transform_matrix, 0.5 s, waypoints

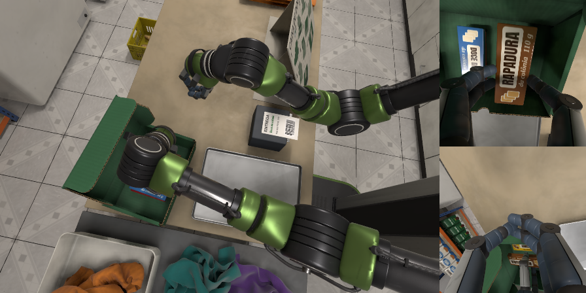R 723 -147 169, 29 -8 -95, -92 24 -30, 0, tips 0 -1 143, 12 2 144, -12 1 145. L 763 42 88, 14 -1 -99, -7 -100 0, 45, tips 0 29 145, 12 -32 147, -12 -32 146. Base. Camera 590 201 727, 3 -34 -94, -97 -24 5
right matrix: -0.255 -0.921 0.295 0.723 -0.967 0.243 -0.077 -0.147 -0.001 -0.305 -0.952 0.169; gripper: 0.000; thumb: 0.000 -0.001 0.143; index: 0.012 0.002 0.144; middle: -0.012 0.001 0.145
left matrix: 0.988 -0.068 0.137 0.763 -0.067 -0.998 -0.011 0.042 0.138 0.001 -0.990 0.088; gripper: 0.045; thumb: 0.000 0.029 0.145; index: 0.012 -0.032 0.147; middle: -0.012 -0.032 0.146
base: 0.000 0.000 0.000

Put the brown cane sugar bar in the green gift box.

right matrix: -0.255 -0.921 0.294 0.723 -0.967 0.243 -0.077 -0.147 -0.001 -0.304 -0.953 0.169; thumb: 0.000 0.018 0.131; index: 0.012 -0.011 0.138; middle: -0.012 -0.014 0.137
left matrix: 0.988 -0.068 0.141 0.766 -0.067 -0.998 -0.011 0.041 0.141 0.002 -0.990 0.058; gripper: 0.030; thumb: 0.000 0.014 0.141; index: 0.012 -0.015 0.144; middle: -0.012 -0.022 0.145
